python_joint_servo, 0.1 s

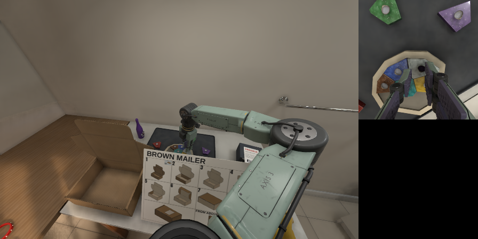R joints 51 107 -100 108 -76 75 98, 703 14 806, 0 0 -100, -70 -72 0, 22. Torso joints 618. Base. Camera 242 9 1361, 79 8 -61, 11 -99 0
arm.servo_j([0.898, 1.869, -1.750, 1.893, -1.331, 1.313, 1.705])
arm.gripper.move(0.022)
torso.move(0.618)
base.move(0.000, 0.000, 0.000)

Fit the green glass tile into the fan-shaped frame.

arm.servo_j([0.841, 1.845, -1.769, 1.736, -1.327, 1.343, 1.591])
